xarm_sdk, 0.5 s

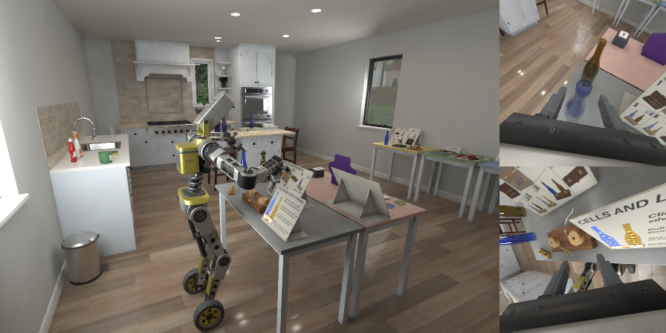R 389 -241 250, 15 55 -82, 0 -83 -56, 51. L 479 436 324, 72 27 -64, 35 -94 0, 60. Base. Camera -366 -1578 777, 40 88 -26, 91 -42 0
right.set_servo_cartesian([388.7, -241.3, 249.9, -145.8, -7.1, -4.6])
right.set_gripper_position(392)
left.set_servo_cartesian([479.3, 435.9, 324.1, -179.6, -49.9, 19.9])
left.set_gripper_position(465)
base.move(0.0, 0.0, 0.0)

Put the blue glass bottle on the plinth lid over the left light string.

right.set_servo_cartesian([388.2, -241.3, 250.1, -145.8, -7.2, -4.6])
left.set_servo_cartesian([509.8, 446.6, 297.1, -179.6, -50.1, 19.8])
left.set_gripper_position(386)
